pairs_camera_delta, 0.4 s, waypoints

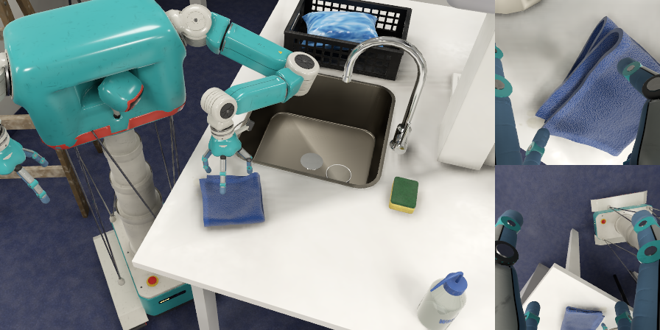R -479 43 981, 0 66 75, 46 -67 59, 126, tips 0 -73 123, 72 0 123, 0 72 123, -72 0 123. L -52 12 1279, 8 74 67, 99 2 -14, 99, tips 0 58 124, 92 0 112, 0 -54 124, -92 0 112. Camera 1923, 0 -67 -75

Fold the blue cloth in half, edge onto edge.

R: position x=+0 y=+0 z=+0 rotation rx=-0.1 ry=+0.4 rz=+0.2 | L: position x=+6 y=+2 z=-1 rotation rx=+0.0 ry=+3.2 rz=+2.6 grip=-2 thumb thumb_x=+0 thumb_y=-4 thumb_z=+0 index index_x=+4 index_y=+0 index_z=-4 middle middle_x=+0 middle_y=-1 middle_z=-1 ring ring_x=-4 ring_y=+0 ring_z=-4
